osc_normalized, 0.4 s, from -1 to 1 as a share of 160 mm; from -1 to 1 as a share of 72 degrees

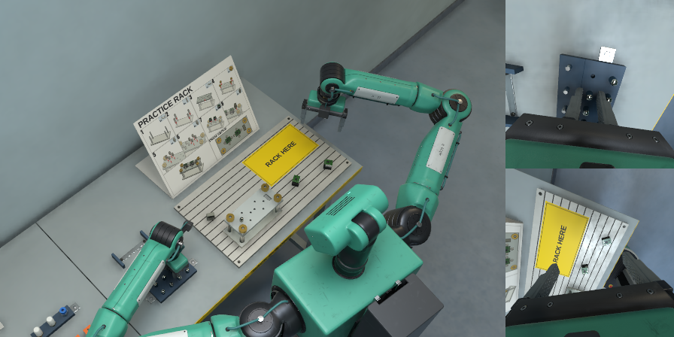R 513 -326 194, 0 0 -100, -76 -65 -1, 110. L 427 301 15, 0 0 -100, -98 -18 0, 25. Base. Camera -268 593 1616, 44 -36 -82, -59 -81 4

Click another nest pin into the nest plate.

[0.000, 0.000, 0.000, 0.000, 0.000, 0.000, -1.00, 0.000, 0.000, 0.000, 0.000, 0.000, 0.000, 1.00, 0.000, 0.000, 0.000]
